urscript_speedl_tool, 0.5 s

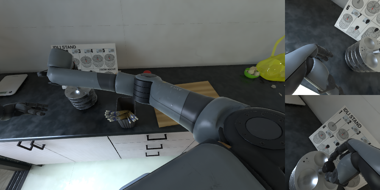R -374 459 477, 0 100 0, -45 0 89, 14, tips 16 24 123, 25 66 125, 6 45 63, -14 43 56. L -499 508 317, 81 57 15, 52 -56 -64, 96, tips 17 13 122, 29 -106 123, 6 -107 125, -18 -107 121. Camera 657, 0 77 64, 100 0 0

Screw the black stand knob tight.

speedl(in_tool([-0.001, -0.003, -0.001, -0.01, -0.01, 0.64]), a=5) # right
rq_move(255) # right
set_thumb([0.000, 0.000, 0.000]) # right
set_index([0.000, 0.000, 0.000]) # right
set_middle([0.000, 0.000, 0.000]) # right
set_ring([0.000, 0.000, 0.000]) # right
speedl(in_tool([0.000, 0.000, 0.000, 0.00, 0.00, 0.00]), a=5) # left
rq_move(0) # left
set_thumb([0.000, 0.000, 0.000]) # left
set_index([0.000, 0.000, 0.000]) # left
set_middle([0.000, 0.000, 0.000]) # left
set_ring([0.000, 0.000, 0.000]) # left
